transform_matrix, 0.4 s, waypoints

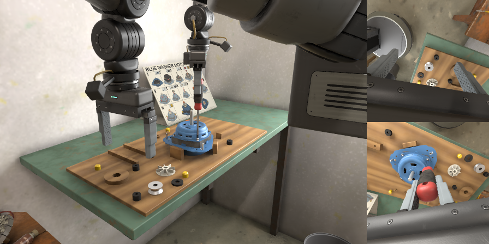R 464 -97 251, 2 0 -100, -46 89 0, 31. L 420 271 205, 0 0 -100, 100 1 0, 110. Base. Camera 39 647 430, 51 -80 -32, -84 -54 -1
right matrix: -0.887 -0.462 0.017 0.464 -0.462 0.887 0.004 -0.097 -0.017 -0.004 -1.000 0.251; gripper: 0.031
left matrix: -0.006 1.000 0.000 0.420 1.000 0.006 -0.003 0.271 -0.003 0.000 -1.000 0.205; gripper: 0.110
base: 0.000 0.000 0.000

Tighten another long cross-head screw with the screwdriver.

right matrix: -0.517 -0.856 0.011 0.465 -0.856 0.517 0.012 -0.096 -0.016 -0.003 -1.000 0.254; gripper: 0.000
left matrix: -0.006 1.000 0.000 0.420 1.000 0.006 -0.002 0.271 -0.002 0.000 -1.000 0.205
